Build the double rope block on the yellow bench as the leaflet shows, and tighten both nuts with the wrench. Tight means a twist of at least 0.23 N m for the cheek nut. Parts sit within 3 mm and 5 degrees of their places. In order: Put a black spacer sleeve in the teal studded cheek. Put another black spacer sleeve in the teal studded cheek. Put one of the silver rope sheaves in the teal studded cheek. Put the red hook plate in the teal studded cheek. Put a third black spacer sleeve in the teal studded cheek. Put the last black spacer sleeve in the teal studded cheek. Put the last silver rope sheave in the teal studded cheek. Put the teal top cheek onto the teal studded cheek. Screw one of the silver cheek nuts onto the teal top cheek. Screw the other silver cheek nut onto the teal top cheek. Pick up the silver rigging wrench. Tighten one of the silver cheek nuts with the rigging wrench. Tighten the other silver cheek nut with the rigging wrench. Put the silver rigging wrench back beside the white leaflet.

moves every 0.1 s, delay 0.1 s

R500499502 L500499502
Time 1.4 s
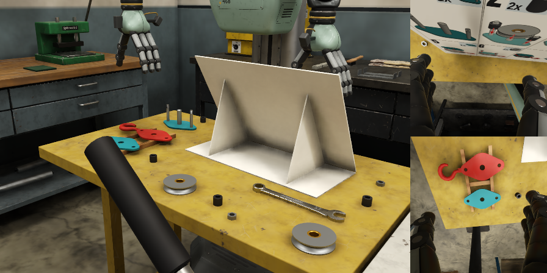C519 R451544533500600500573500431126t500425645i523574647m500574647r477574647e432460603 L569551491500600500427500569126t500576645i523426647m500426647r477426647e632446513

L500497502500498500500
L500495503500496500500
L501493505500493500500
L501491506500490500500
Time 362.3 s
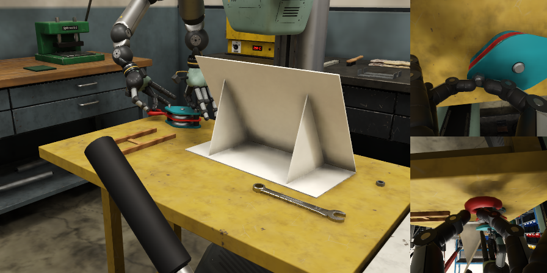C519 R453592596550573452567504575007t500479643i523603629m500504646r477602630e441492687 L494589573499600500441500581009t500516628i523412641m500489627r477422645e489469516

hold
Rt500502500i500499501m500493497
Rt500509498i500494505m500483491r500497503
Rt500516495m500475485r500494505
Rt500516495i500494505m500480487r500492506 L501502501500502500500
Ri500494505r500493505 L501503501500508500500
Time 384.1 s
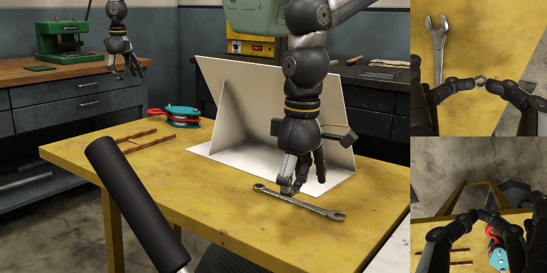C519 R424567614500600500568500573000t500492644i523578645m500503646r477577645e438471681 L540585418500600500445500416012t500518629i523415642m500488630r477418643e595483457

L464496529500498500500
L463495529500497500500e476497495
L463494531500496500500
L464493531500496501500
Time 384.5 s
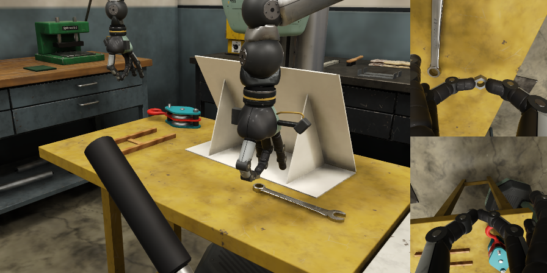C519 R423567614500600500568500573000t500492644i523578645m500503646r477577645e438471681 L523583430500600499448500415012t500518629i523415642m500488630r477418643e586483455

L465495531501496501500
L465496532500495500500
L466495532500494500500e468497498
L468495532500493500500
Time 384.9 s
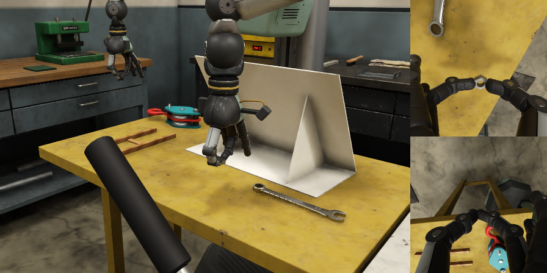C519 R423567614500600500568500573000t500492644i523578645m500503646r477577645e438471681 L507581443500600499454499411012t500518629i523415642m500488630r477418643e575482454

L468494532500493501500
L467495533500493501500
L467495532500494500500
L467496532500494500500e460497506
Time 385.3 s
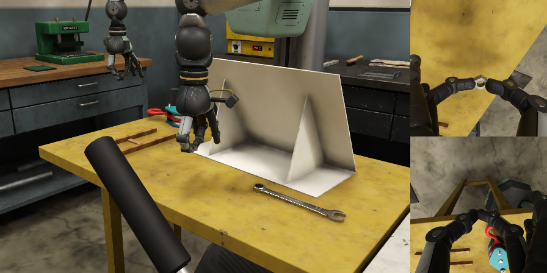C519 R423567614500600500568500573000t500492644i523578645m500503646r477577645e438471681 L492579457499600499464499407012t500518629i523415642m500488630r477418643e562482454

L467496532499493500500e459489509
L467496532499493500500e457484512
L467496532500494500500
L467495532500494501500e461496516
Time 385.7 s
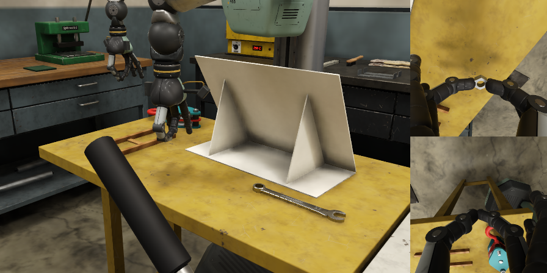C519 R423567614500600501568499573000t500492644i523578645m500503646r477577645e438471681 L477578471500600498474498404012t500518629i523415642m500488630r477418643e544478458

L468496532500493501500
L467495530500493501500e460492522
L467495530499494500500
L468495531499494500500
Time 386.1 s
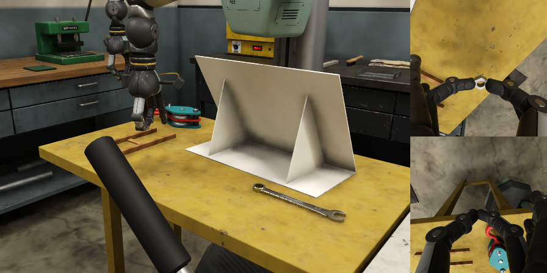C519 R423567614500600500568500573000t500492644i523578645m500503646r477577645e438471681 L462576485500600498484498401012t500518629i523415642m500488630r477418643e528475466

L468497532500493500500
L467496532500493501500e463497532
L468495532499493501500e464491536
L470494533499493501500
